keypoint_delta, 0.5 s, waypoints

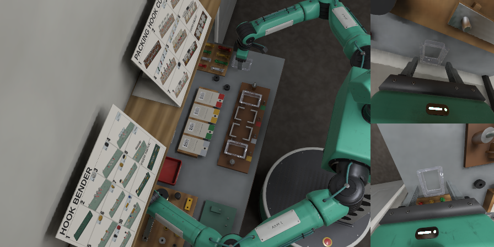R 191 1721 1099, 0 100 0, -31 0 -95, 74. L -306 1720 409, -51 86 7, -13 0 -99, 74. Base. Camera 1755, -4 91 41, 100 4 0

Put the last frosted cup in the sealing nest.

R501521501 L500519503500499502502500501 B500500500
